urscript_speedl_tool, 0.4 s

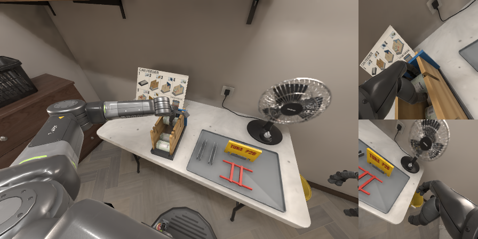R 472 412 85, 0 100 0, 41 0 91, 68, tips 15 5 125, 24 88 125, 7 88 126, -10 40 66, -22 39 60. L -44 504 487, -7 100 7, -30 4 -95, 47, tips 17 -13 125, 20 -75 126, 4 -76 125, -10 -40 66, -21 -39 59. Base. Head 20 43. Camera 645, -1 71 70, 100 1 0

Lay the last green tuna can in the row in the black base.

speedl(in_tool([0.001, 0.000, 0.000, 0.00, 0.00, 0.00]), a=5) # right
rq_move(74) # right
set_thumb([0.000, 0.000, 0.000]) # right
set_index([0.000, 0.000, 0.000]) # right
set_middle([0.000, 0.000, 0.000]) # right
set_ring([0.000, 0.000, 0.000]) # right
set_little([0.000, 0.000, 0.000]) # right
speedl(in_tool([0.011, 0.007, 0.132, 0.00, 0.00, 0.00]), a=5) # left
rq_move(168) # left
set_thumb([0.000, 0.000, 0.000]) # left
set_index([0.000, 0.000, 0.000]) # left
set_middle([0.000, 0.000, 0.000]) # left
set_ring([0.000, 0.000, 0.000]) # left
set_little([0.000, 0.000, 0.000]) # left
set_base([0.000, 0.000, 0.000])
set_head([0.00, 0.00])
